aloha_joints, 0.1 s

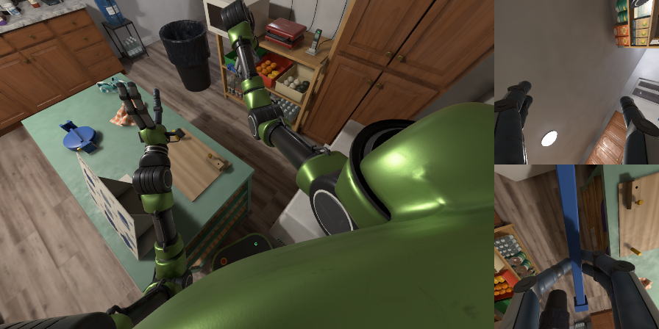R joints 6 59 70 -33 -105 -124, 757 -341 363, 10 9 -99, -26 96 7, 9, tips 0 -14 144, 12 12 146, -12 12 146. L joints -20 0 135 0 -35 -1, 559 42 534, 61 -23 76, 72 -26 -65, 126, tips 0 75 145, 12 -74 147, -12 -74 147. Torso joints 689. Base. Camera 100 -37 817, 44 -21 -87, -43 -90 0
[-0.347, -0.008, 2.365, 0.007, -0.613, -0.011, 1.00, 0.000, 0.075, 0.145, 0.012, -0.074, 0.147, -0.012, -0.074, 0.147, 0.105, 1.030, 1.213, -0.573, -1.835, -2.162, 0.08, 0.000, -0.014, 0.144, 0.012, 0.012, 0.146, -0.012, 0.012, 0.146, 0.689, 0.000, 0.000, 0.000]

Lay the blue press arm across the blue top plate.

[-0.336, -0.018, 2.378, 0.025, -0.612, -0.021, 1.00, 0.000, 0.075, 0.145, 0.012, -0.074, 0.147, -0.012, -0.074, 0.147, 0.097, 1.026, 1.236, -0.582, -1.850, -2.167, 0.00, 0.000, 0.011, 0.131, 0.012, -0.011, 0.134, -0.012, -0.011, 0.135, 0.689, -0.015, 0.024, 0.003]
